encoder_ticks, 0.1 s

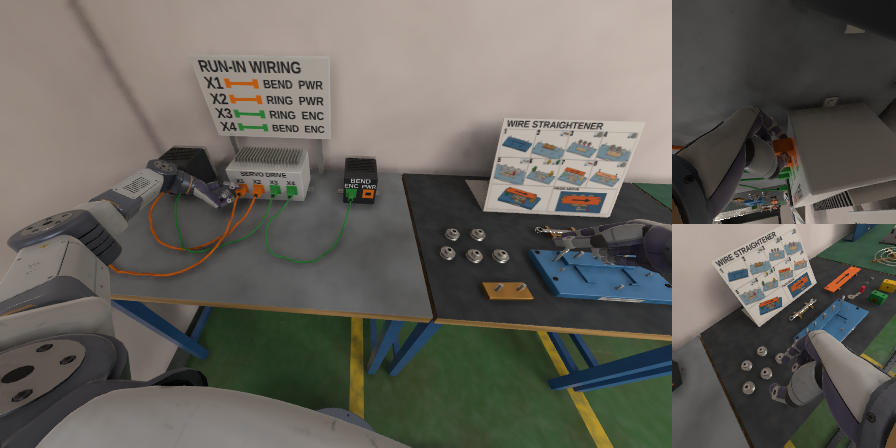R joints 40 81 -27 129 64 -68 109, 514 -306 221, 36 60 -71, 70 -68 -21, 23, tips 15 20 124, 15 73 125, 6 43 74, -10 40 66, -22 39 60. L joints 59 62 -64 40 133 -68 102, 640 545 56, 74 -66 -7, 13 4 99, 4, tips 7 -37 121, 16 -68 126, 7 -45 63, -10 -43 56, -22 -42 51. Torso joints 687. Base. Head 17 46. Camera 128 25 539, 67 21 -72, 29 -96 0
2506,2969,1737,3511,2777,1269,3289,23,15,20,124,15,73,125,6,43,74,-10,40,66,-22,39,60,2717,2758,1321,2507,3559,1271,3206,4,7,-37,121,16,-68,126,7,-45,63,-10,-43,56,-22,-42,51,687,0,0,2048,2243,2569

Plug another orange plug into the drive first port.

2503,2973,1737,3512,2779,1274,3290,23,15,20,124,15,73,125,6,43,74,-10,40,66,-22,39,60,2710,2764,1324,2520,3565,1276,3205,0,17,-66,107,23,-27,106,7,-45,63,-11,-43,55,-21,-41,52,687,0,0,2048,2243,2569
